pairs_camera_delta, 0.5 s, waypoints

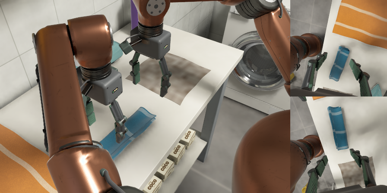R 14 -37 834, 0 73 69, -82 -39 42, 88. L -103 79 711, 0 73 68, -82 -40 42, 89. Camera 727, 0 -73 -69

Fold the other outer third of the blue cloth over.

done
